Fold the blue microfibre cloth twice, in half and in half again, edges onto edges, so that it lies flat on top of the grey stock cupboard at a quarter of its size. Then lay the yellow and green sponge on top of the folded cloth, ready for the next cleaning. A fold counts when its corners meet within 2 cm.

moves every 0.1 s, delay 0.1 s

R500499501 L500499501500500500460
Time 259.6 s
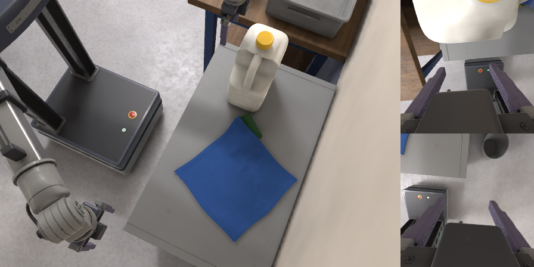C571 R442710258500600500458500409080e427647279 L523710399500600500458500409080e501647410

R512499508498502497500 L495499491498501496460
R532498520494506492500 L487498476494503490460
R546496529492508489500 L480496465491505486500
R549494531491508488500 L479493463490506485460
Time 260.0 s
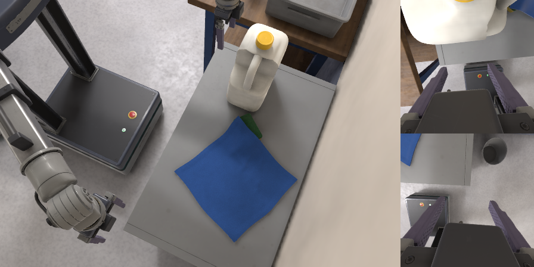C571 R450710263507600495453498412080e430647284 L520709393509600495456500410069e495647408

R550493531491508488500 L479491462490505485466
R550491531491509488500 L480489463490505485500
R550490531491509487500 L480486463490505485500
R549488530491508487500 L481484463490505485500
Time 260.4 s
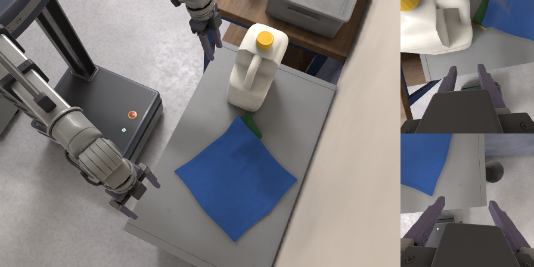C571 R471707275521596480442496418080e438647302 L512706377528594481449498414033e476647404

R549487530491508487500 L481482463490505485500
R549486530492508488500 L481480464491505485500
R549484530492508488500 L481479465491505486500
R549482529492508488500 L481477465491505486500
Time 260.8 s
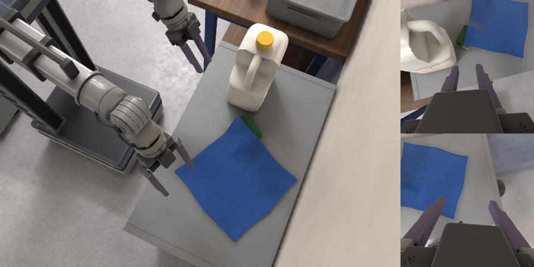C571 R491702287534588466433497426080e447647320 L504699362546583467442499418030e459647401

R542483526492507489500 L484478470492505488500
R533487521494506492500 L487482476493504490500
R521491513496504494500 L492488485496502494500
R510495505 L496494493498501497500
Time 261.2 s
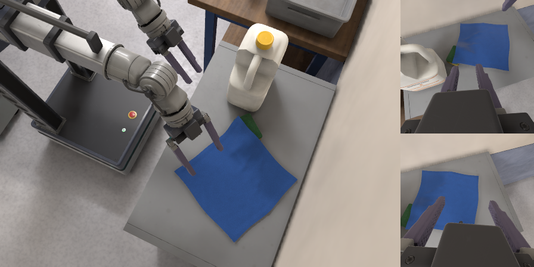C571 R507696297541579454425499433080e458647335 L498691351555571456438500422030e447647397

hold
R499499500
hold
hold
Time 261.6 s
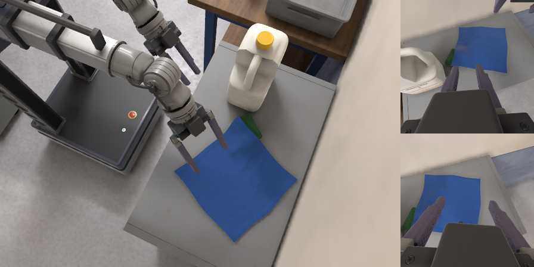C571 R508696298542578453425500434080e459647337 L497691350556569455437500422030e445647397

L500499501
hold
L500499501
hold
L500499501
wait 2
R499502501 L500502500
R499507501e500508500 L500507500e500508500
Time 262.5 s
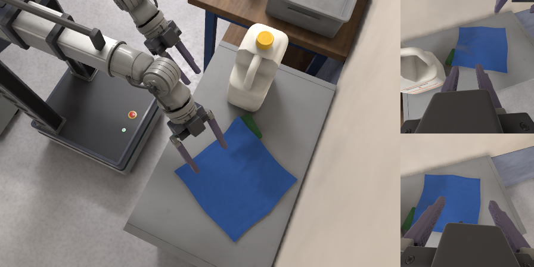C571 R508696298542578453425500434080e459647337 L497691350556569455437500422030e446647397

R500512501e500513500 L500512500e500513500
R500517500e501518500 L500517501e499518500
R500522500e501521499 L500522501e500521500
R500527500e502524498 L500526501e501524499
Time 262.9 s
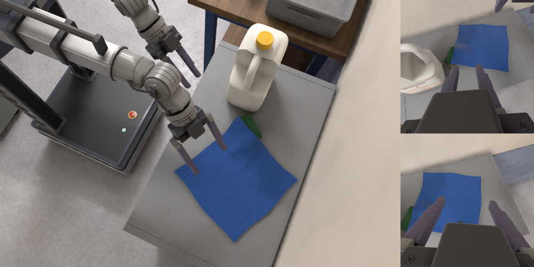C571 R508702298542578453425500434080e459652337 L497696350556569455437500422030e446652397

R500529500e503524497 L500529500e502524498
R500528500e502523498 L499528500e501523498
R500527501e501523499 L499527500e501523499
R500526501e500523500 L499525501e500523500
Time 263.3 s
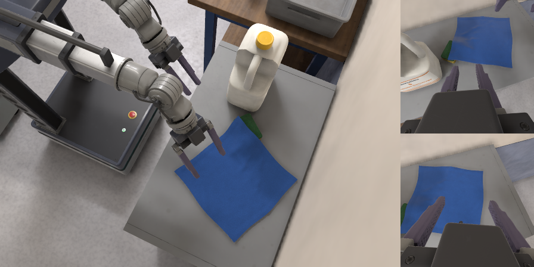C571 R508713298541579454425500434080e460662337 L497707350555571456437500422030e446662397

R500527501e501523499 L500526501e501523499
R500526500e501523499 L500526500e501523499
R499526500e500523499 L500526500e501523499
R499526500e500523500 L500526500e500523499
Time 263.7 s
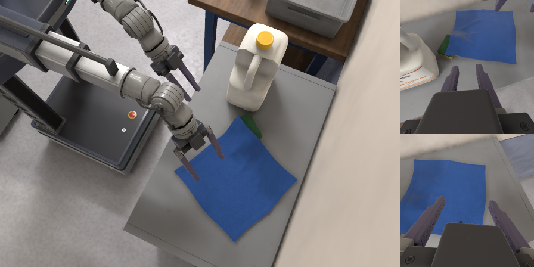C571 R508723298541579454425500434080e460672337 L497717350555571456437500422030e446672397

R500526501e500523500 L500525501e500523500
R500525501e501523500 L500525501e500523500
R500526500e501523499 L500526500e500523499
R500526500e501523499 L499525500e500523499
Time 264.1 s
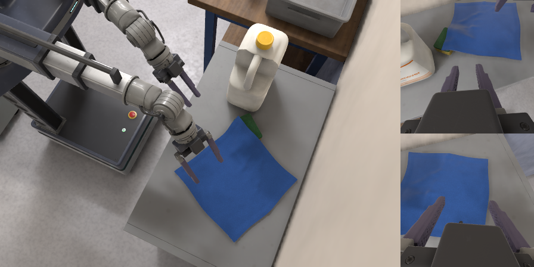C571 R508732298541579454425500434080e460682337 L497727350555571456437500422030e446682397

R500526500e501523499 L499525500e500523499
R500527501e501524500 L500526501e500524499
R500527501e501523499 L500527500e501523499
R500526500e500524500 L500526500e500524499
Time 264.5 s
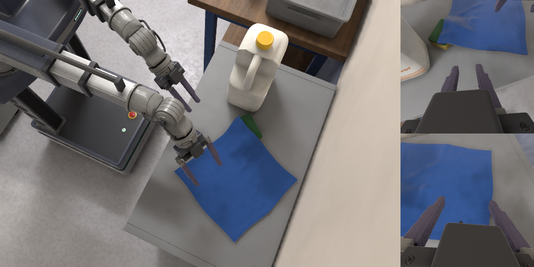C571 R508743298541579454425500434080e460692337 L497737350555571456437500422030e446692397

R499525500e500523500 L500525500e500523500
R499523500e499523501 L500522501e499523501
R500519501e498523502 L500519501e497523502
R500513501e499516502 L500513501e498516501
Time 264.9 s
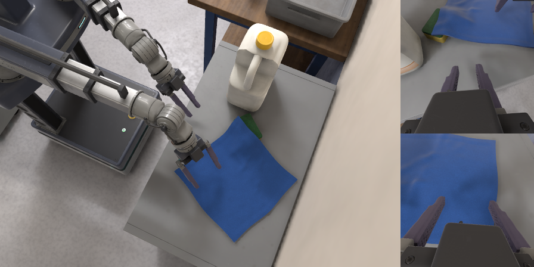C571 R508752298541578453425500434080e460702337 L497747350556570455437500422030e446702397

R500507500e500508501 L500507500e499508500
hold
hold
hold
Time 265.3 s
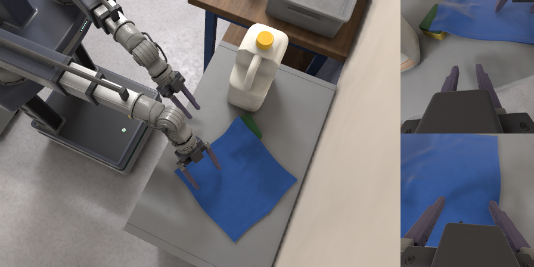C571 R508755298542578453425500434080e459706337 L497750350556569455437500422030e446706397

R498504500503500503500
R498509500505500505500
R498511500507500506500
R498510500507500506500
R498508500506500505500
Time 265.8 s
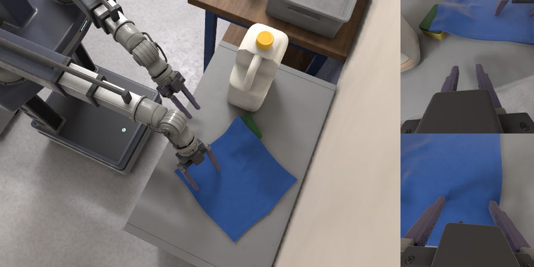C571 R508758298537583458425500434080e462706334 L497750350556570455437500422030e446706397

R499506500505500504500
R499503500
hold
hold
